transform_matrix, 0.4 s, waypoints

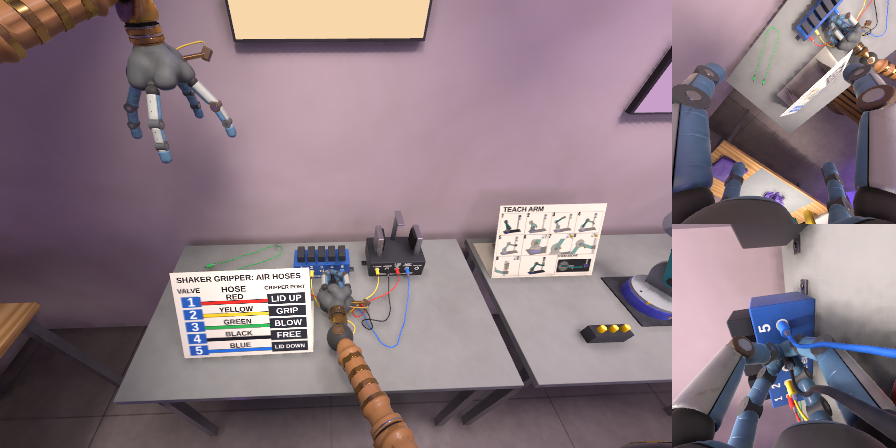R 774 -13 56, 98 5 -21, -17 77 -61, 4, tips 0 -9 173, 11 -5 174, 2 14 177, -10 -1 174. L 765 337 657, 0 0 -100, 0 -100 0, 195, tips 0 110 179, 110 0 179, 0 -110 179, -110 0 179. Base. Camera 120 0 964, 72 -3 -70, -4 -100 0
right matrix: -0.127 -0.170 0.977 0.774 -0.636 0.770 0.052 -0.013 -0.761 -0.615 -0.206 0.056; gripper: 0.004; thumb: 0.000 -0.009 0.173; index: 0.011 -0.005 0.174; middle: 0.002 0.014 0.177; ring: -0.010 -0.001 0.174
left matrix: 1.000 0.000 -0.002 0.765 0.000 -1.000 0.000 0.337 -0.002 0.000 -1.000 0.657; gripper: 0.195; thumb: 0.000 0.110 0.179; index: 0.110 0.000 0.179; middle: 0.000 -0.110 0.179; ring: -0.110 0.000 0.179
base: 0.000 0.000 0.000

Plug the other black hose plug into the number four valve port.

right matrix: -0.127 -0.171 0.977 0.778 -0.636 0.770 0.052 -0.013 -0.762 -0.614 -0.206 0.056; gripper: 0.000; thumb: 0.000 0.001 0.167; index: -0.010 0.000 0.159; middle: 0.000 -0.013 0.158; ring: 0.012 0.000 0.159
left matrix: 1.000 0.000 -0.001 0.765 0.000 -1.000 0.001 0.336 -0.001 -0.001 -1.000 0.657
